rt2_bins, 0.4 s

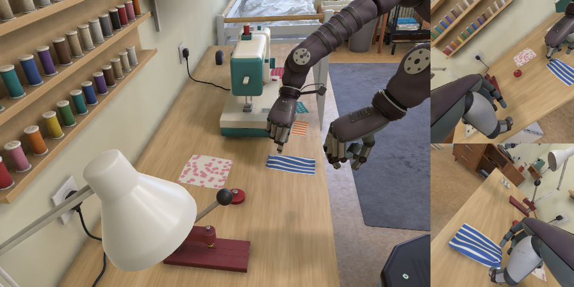R 683 -79 62, 11 -3 -99, 24 97 0, 27, tips 15 12 140, 15 73 141, 7 35 79, -9 32 70, -22 31 62. L 544 202 203, 0 0 -100, -100 0 0, 8, tips 15 -24 139, 15 -60 141, 7 -35 80, -9 -32 70, -22 -32 62. Camera 677 841 674, 20 -81 -55, -98 -19 -8

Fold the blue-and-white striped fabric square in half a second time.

0 123 130 129 132 131 66 193 128 128 128 128 128 128 128 128 128 128 128 128 128 128 128 128 128 128 128 128 128 237 128 128 128 128 128 128 128 128 128 128 128 128 128 128 128
